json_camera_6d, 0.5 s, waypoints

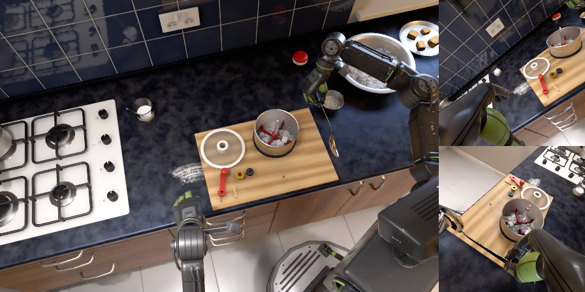R 358 -155 1298, 43 54 72, -87 46 18, 0, tips 15 41 124, 22 52 126, 5 52 124, -12 48 119, -27 48 109. L -59 204 1032, 6 42 91, 23 88 -42, 96, tips 15 12 123, 21 -106 124, 4 -106 125, -13 -107 122, -28 -104 102. Base. Camera 1263, -4 -45 -89
{"right": {"position": [0.358, -0.155, 1.298], "rotation": [0.238, 0.700, -0.673, -0.868, 0.464, 0.175], "gripper": 0.000, "thumb": [0.015, 0.041, 0.124], "index": [0.022, 0.052, 0.126], "middle": [0.005, 0.052, 0.124], "ring": [-0.012, 0.048, 0.119], "little": [-0.027, 0.048, 0.109]}, "left": {"position": [-0.059, 0.204, 1.032], "rotation": [0.971, -0.235, 0.040, 0.230, 0.878, -0.419], "gripper": 0.096, "thumb": [0.015, 0.012, 0.123], "index": [0.021, -0.106, 0.124], "middle": [0.004, -0.106, 0.125], "ring": [-0.013, -0.107, 0.122], "little": [-0.028, -0.104, 0.102]}, "base": [0.000, 0.000, 0.000]}

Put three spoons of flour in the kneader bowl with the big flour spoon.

{"right": {"position": [0.354, -0.154, 1.297], "rotation": [0.238, 0.698, -0.675, -0.866, 0.467, 0.178], "gripper": 0.000, "thumb": [0.018, 0.074, 0.107], "index": [0.018, 0.024, 0.109], "middle": [0.005, 0.049, 0.123], "ring": [-0.011, 0.043, 0.117], "little": [-0.027, 0.049, 0.109]}, "left": {"position": [-0.064, 0.207, 1.033], "rotation": [0.970, -0.239, 0.036, 0.232, 0.878, -0.419], "gripper": 0.096, "thumb": [0.015, 0.012, 0.123], "index": [0.021, -0.106, 0.124], "middle": [0.004, -0.106, 0.125], "ring": [-0.013, -0.107, 0.122], "little": [-0.028, -0.104, 0.102]}, "base": [0.000, 0.001, 0.001]}
